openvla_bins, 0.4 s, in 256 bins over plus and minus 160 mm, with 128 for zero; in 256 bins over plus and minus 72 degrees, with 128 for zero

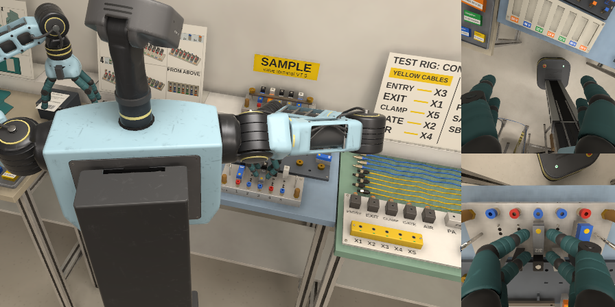R 104 55 1351, -4 75 66, -97 -17 14, 21, tips 19 -19 131, 19 19 131, -19 19 131, -19 -19 131. L -426 -143 1127, -4 75 66, 99 -4 11, 112, tips 19 66 131, 19 -66 131, -19 -66 131, -19 66 131. Base. Camera 992, 4 -75 -66

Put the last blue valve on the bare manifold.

173 98 138 130 100 103 52 128 127 128 128 129 128 128 129 128 128 127 128 128 128 128 128 128 128 255 128 128 128 128 128 128 128 128 128 128 128 128 128 128 128
